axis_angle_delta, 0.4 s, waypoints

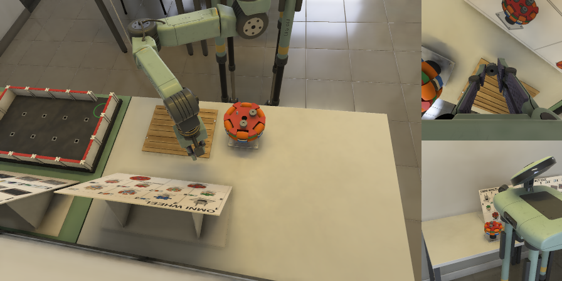R 676 -122 88, 1 -1 -100, 53 -85 1, 22. Base. Camera 1018 71 838, -45 -18 -88, -17 98 -12

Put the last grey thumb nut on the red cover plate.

position: -6.1 5.2 3.9; rotation: 0.00 0.02 1.00 45.2; gripper: 0.0
base: 0.0 0.0 0.0
